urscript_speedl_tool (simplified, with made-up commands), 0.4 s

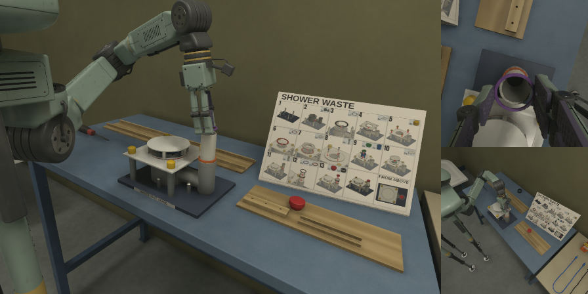R -20 192 629, 20 98 -6, -28 0 -96, 46. Base. Camera 1252, 3 37 93, 100 -7 0

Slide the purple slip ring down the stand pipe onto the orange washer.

speedl(in_tool([0.005, 0.002, 0.011, 0.00, 0.00, 0.00]), a=5)
rq_move(177)
set_base([0.000, 0.000, 0.000])
